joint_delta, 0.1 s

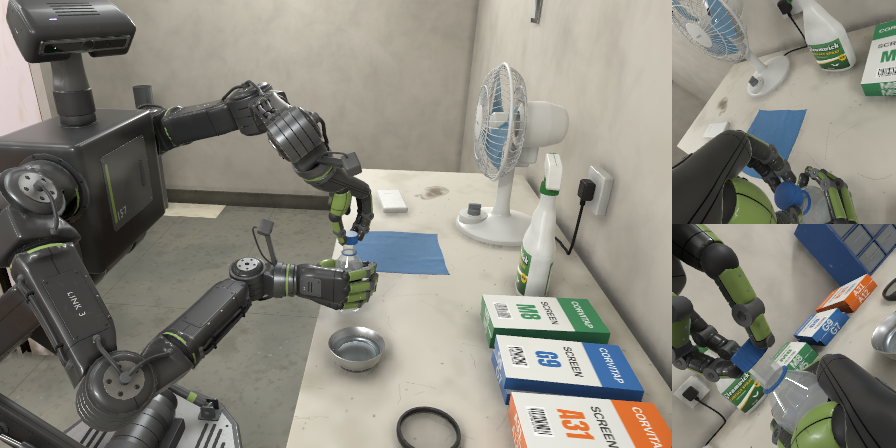R joints 43 32 -68 112 146 64 -15, 567 -47 72, 74 67 -7, 68 -73 6, 0, tips 17 42 118, 21 55 122, 4 55 122, -12 59 122, -27 65 109. L joints 108 -16 -95 52 75 -109 111, 534 -82 154, 0 0 -100, -64 -77 0, 18, tips 15 -32 123, 23 -65 125, 5 -65 125, -10 -43 56, -22 -42 51. Torso joints 281. Camera 593 -877 540, -10 90 -42, 99 11 1

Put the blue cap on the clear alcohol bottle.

R500500500500501500499500t502520491i499489496m500500500r500500500l500498500 L496506499512498501507485t502469486i498518494m500517493r500500500l500500500
